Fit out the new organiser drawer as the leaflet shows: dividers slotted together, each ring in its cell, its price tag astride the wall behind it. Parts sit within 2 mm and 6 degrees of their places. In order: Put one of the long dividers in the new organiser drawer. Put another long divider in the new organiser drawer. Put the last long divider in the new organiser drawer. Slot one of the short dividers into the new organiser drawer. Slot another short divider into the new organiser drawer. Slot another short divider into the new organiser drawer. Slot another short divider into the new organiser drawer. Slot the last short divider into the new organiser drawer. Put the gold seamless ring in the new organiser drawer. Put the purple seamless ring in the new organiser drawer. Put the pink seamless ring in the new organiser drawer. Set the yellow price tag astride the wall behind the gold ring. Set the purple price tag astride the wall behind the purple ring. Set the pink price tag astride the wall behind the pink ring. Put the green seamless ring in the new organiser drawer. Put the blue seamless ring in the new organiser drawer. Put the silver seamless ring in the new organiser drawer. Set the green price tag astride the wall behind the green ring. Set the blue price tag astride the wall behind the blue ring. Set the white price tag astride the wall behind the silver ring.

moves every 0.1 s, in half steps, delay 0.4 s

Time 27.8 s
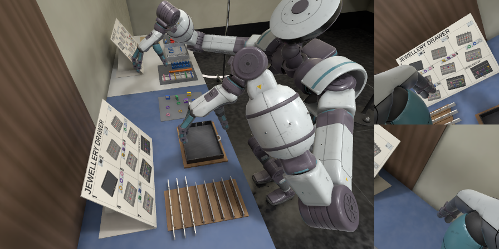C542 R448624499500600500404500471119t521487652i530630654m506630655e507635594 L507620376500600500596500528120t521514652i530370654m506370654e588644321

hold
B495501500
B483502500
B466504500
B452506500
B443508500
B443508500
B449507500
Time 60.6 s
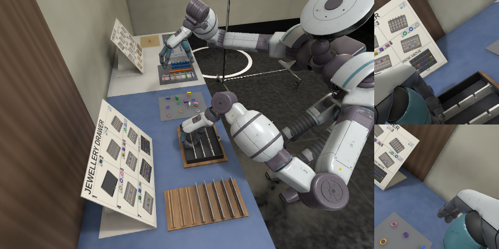C542 R481624504500600500404500471119t521487652i530630654m506630655e540635600 L496675414494600500599505516000t521451653i530433655m506433654e602665345

Li500499500m500499500
hold
Lt500501500i500499500m500498500
Li500499500
Lt500504500i500495500m500496500
Lm500496500
Lt500502500i500497500m500495500
hold
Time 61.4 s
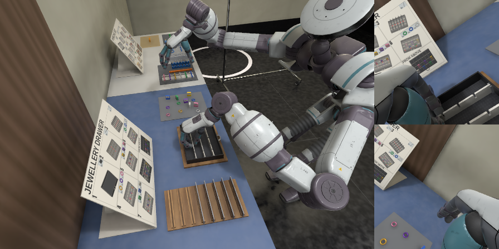C542 R481624504500600500404500471119t521487652i530630654m506630655e540635600 L496675414494600500599505515003t521454653i530431655m506431654e602666345

L500488500m500496501
L500466500m500496501
L499452499m500497501
L500454500i500499500m500500501e487474499
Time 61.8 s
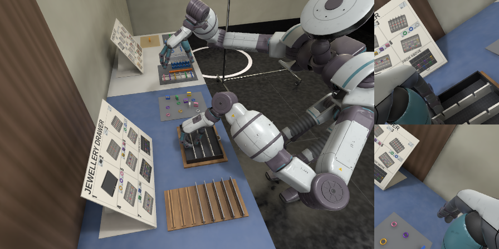C542 R481624504500600500404500471119t521486652i530630654m506630655e540635600 L496675414494600500599506516009t521457653i530427655m506429653e602666345

L500470500t500501500m500501500e490480499
hold
hold
hold
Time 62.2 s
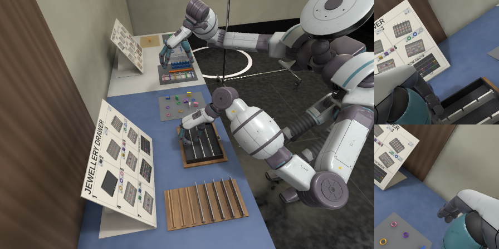C542 R481624504500600500404500471119t521486652i530630654m506630655e540635600 L496668414494600500599506516011t521457653i530427655m506425654e601663345

hold
hold
Lt500506501i500492502m500504497
Lt500523504i498474504m501516482
Lt500541502i495457501m502521460
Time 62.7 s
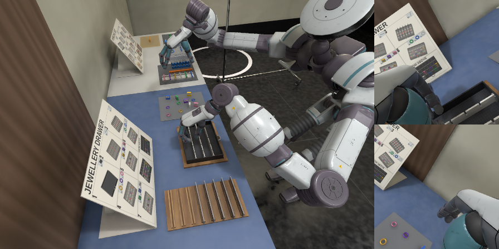C542 R481624504500600500404500471119t521486652i530630654m506630655e540635600 L496665414494600500599506516012t521458653i530426655m506426654e600661345

Lt501545498i494457496m502512451
Lt501533495i494471494m501502462
Lm501499480
Lt500507498
hold
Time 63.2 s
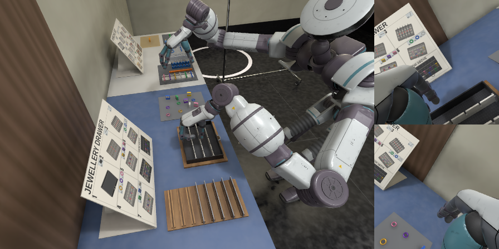C542 R481624504500600500404500471119t521486652i530630654m506630655e540635600 L496665414494600500599506516050t521489657i526390658m507446622e600661345

L500500497t500494501i500502500m500500499
L500500476501498499500t500490501i500505501
L503500449501496499500t500489501i500507502
L505502418501494499500t499490500i499509501
